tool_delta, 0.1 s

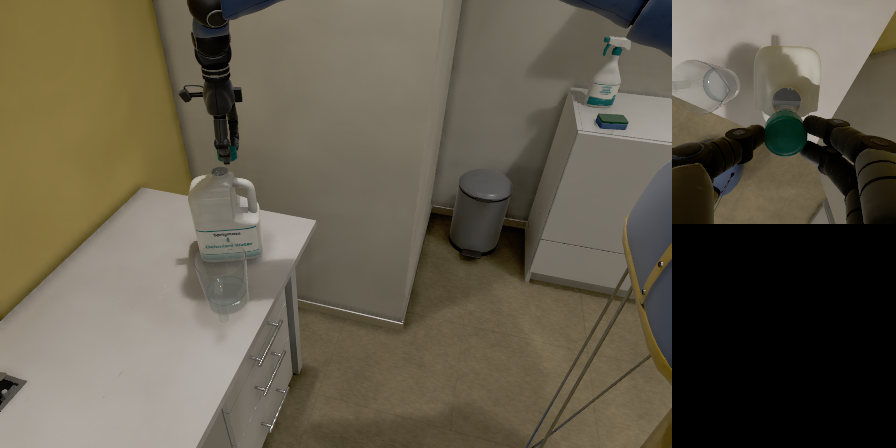R -261 605 1028, -1 100 -1, -9 1 100, 37, tips 0 -31 176, 15 29 178, -15 28 178. Camera 923, 0 63 78, 100 0 0

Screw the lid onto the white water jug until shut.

R515500512499499498485t500521493i500483495m500485495
